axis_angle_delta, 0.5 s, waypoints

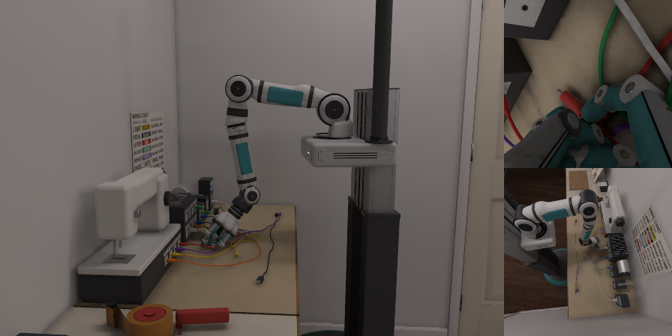R 530 23 5, 63 21 -75, -76 37 -54, 24, tips 0 25 112, 7 -5 130, -16 -19 80, -8 6 130, -27 -9 146. Base. Camera 384 1657 561, -1 -99 -15, -100 1 0

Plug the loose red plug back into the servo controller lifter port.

position: 0.1 0.0 0.7; rotation: -0.33 -0.50 0.80 0.1; gripper: 2.0; thumb: 0.0 0.2 -0.5; index: -0.6 0.6 -0.6; middle: 0.3 0.1 0.8; ring: 1.0 -0.3 -0.7; little: 0.0 0.1 0.0
base: 0.0 0.0 0.0
